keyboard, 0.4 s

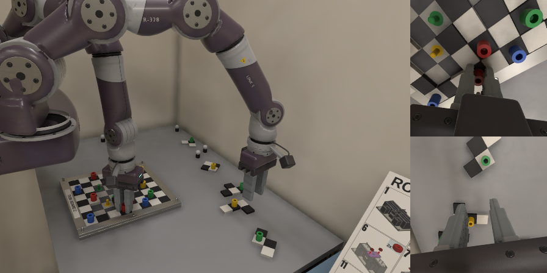R 155 417 641, 0 100 0, -72 0 -69, 34. L -188 500 659, 0 100 0, 98 0 -21, 16. Base. Camera 533, 3 39 92, 100 -7 0

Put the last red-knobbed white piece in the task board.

L> f2 x16
